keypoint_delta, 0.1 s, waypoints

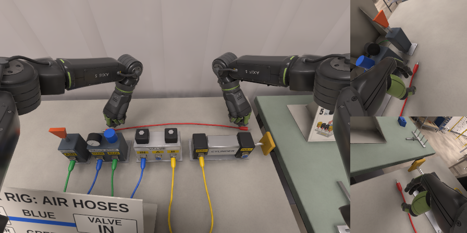R 236 540 408, 3 99 12, 55 8 -83, 29, tips 15 25 124, 24 69 126, 6 69 125, -10 40 66, -21 39 60. L -218 542 406, -1 99 15, 58 -11 81, 29, tips 15 -25 124, 23 -69 125, 7 -69 125, -9 -41 66, -21 -39 60. Base. Camera 602, 0 80 61, 100 0 0

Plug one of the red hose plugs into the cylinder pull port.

R510502500505501500497500485t500500501i500500500m500501501r500500499l500500500 L491502500496502501502501487t500500500i500500500m500499500l499500499 B500499500
